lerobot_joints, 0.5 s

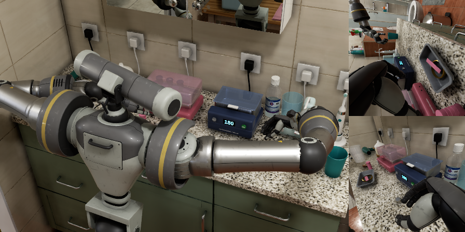R joints 118 75 -123 87 -28 62 150, 520 -331 152, -43 57 -70, 84 54 -8, 22, tips 13 22 104, 17 56 105, 3 57 105, -10 57 102, -23 58 92. L joints 74 77 -76 142 53 -35 -28, 479 152 147, 67 -1 -74, 0 100 -1, 57, tips 13 8 104, 13 -87 105, 6 -36 62, -8 -34 55, -18 -33 50. Torso joints 230. Camera -728 -602 1229, 70 35 -62, 41 -91 -4
{"right_j1.pos": 118.1, "right_j2.pos": 75.4, "right_j3.pos": -123.0, "right_j4.pos": 87.0, "right_j5.pos": -28.4, "right_j6.pos": 62.4, "right_j7.pos": 150.3, "right_grip.pos": 28, "right_thumb_x.pos": 12.7, "right_thumb_y.pos": 21.8, "right_thumb_z.pos": 104.2, "right_index_x.pos": 17.3, "right_index_y.pos": 56.4, "right_index_z.pos": 105.1, "right_middle_x.pos": 3.3, "right_middle_y.pos": 57.0, "right_middle_z.pos": 104.8, "right_ring_x.pos": -10.1, "right_ring_y.pos": 57.2, "right_ring_z.pos": 102.0, "right_little_x.pos": -23.2, "right_little_y.pos": 58.4, "right_little_z.pos": 92.0, "left_j1.pos": 74.0, "left_j2.pos": 77.1, "left_j3.pos": -75.6, "left_j4.pos": 141.7, "left_j5.pos": 52.5, "left_j6.pos": -35.3, "left_j7.pos": -28.0, "left_grip.pos": 71, "left_thumb_x.pos": 13.0, "left_thumb_y.pos": 8.4, "left_thumb_z.pos": 103.9, "left_index_x.pos": 12.8, "left_index_y.pos": -86.8, "left_index_z.pos": 104.6, "left_middle_x.pos": 5.5, "left_middle_y.pos": -36.4, "left_middle_z.pos": 62.0, "left_ring_x.pos": -8.1, "left_ring_y.pos": -33.5, "left_ring_z.pos": 55.2, "left_little_x.pos": -17.9, "left_little_y.pos": -32.7, "left_little_z.pos": 50.0, "t1.pos": 230.5}

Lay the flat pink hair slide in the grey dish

{"right_j1.pos": 118.1, "right_j2.pos": 75.4, "right_j3.pos": -123.0, "right_j4.pos": 87.0, "right_j5.pos": -28.4, "right_j6.pos": 62.4, "right_j7.pos": 150.3, "right_grip.pos": 27, "right_thumb_x.pos": 12.7, "right_thumb_y.pos": 21.9, "right_thumb_z.pos": 104.2, "right_index_x.pos": 17.3, "right_index_y.pos": 56.4, "right_index_z.pos": 105.2, "right_middle_x.pos": 3.3, "right_middle_y.pos": 57.1, "right_middle_z.pos": 104.8, "right_ring_x.pos": -10.1, "right_ring_y.pos": 57.3, "right_ring_z.pos": 102.0, "right_little_x.pos": -23.3, "right_little_y.pos": 57.8, "right_little_z.pos": 91.8, "left_j1.pos": 73.0, "left_j2.pos": 79.5, "left_j3.pos": -75.2, "left_j4.pos": 143.0, "left_j5.pos": 49.2, "left_j6.pos": -33.5, "left_j7.pos": -27.2, "left_grip.pos": 71, "left_thumb_x.pos": 13.1, "left_thumb_y.pos": 7.6, "left_thumb_z.pos": 103.9, "left_index_x.pos": 12.9, "left_index_y.pos": -86.1, "left_index_z.pos": 104.7, "left_middle_x.pos": 5.5, "left_middle_y.pos": -36.4, "left_middle_z.pos": 62.1, "left_ring_x.pos": -8.1, "left_ring_y.pos": -33.5, "left_ring_z.pos": 54.5, "left_little_x.pos": -17.7, "left_little_y.pos": -32.7, "left_little_z.pos": 50.1, "t1.pos": 230.5}
